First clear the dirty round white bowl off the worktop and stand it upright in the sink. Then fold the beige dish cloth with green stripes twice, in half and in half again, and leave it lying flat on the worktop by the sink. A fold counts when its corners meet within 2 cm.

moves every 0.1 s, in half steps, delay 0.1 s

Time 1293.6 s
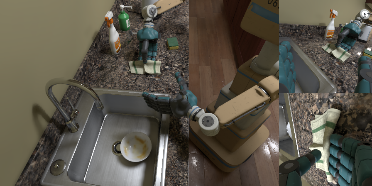C551 R494683467487581443518558579020t500476680i543521684m514521684r486521684l457521684e575619546 L515666391443511581578477558156t500597680i543407683m514407683r486407683l457407683e623621364

R510478504531490496500t500493500i500507500m500507500r500507500l500507500
R510472495526482502500t500498500i500501500m500501500r500501500l500501500
R514466485523476505500t500493500i500506500m500506500r500506500l500506500
R516464482523476505500t500498500i500501500m500501500r500501500l500501500
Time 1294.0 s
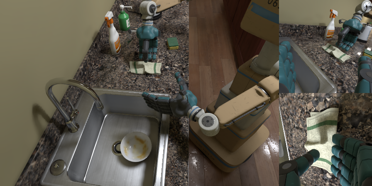C551 R496679469492592462513539591030t500471681i543526684m514526684r486526684l457526684e570619541 L515666391443511581578477558156t500597680i543407683m514407683r486407683l457407683e623621364

R514468485521474503500t500493500i500507500m500507500r500507500l500507500
R509478490519472504500t500498500i500501500m500501500r500501500l500501500
R505488491513470504500t500493500i500506500m500506500r500506500l500506500
R504492493509466505500t500498500i500501500m500501500r500501500l500501500
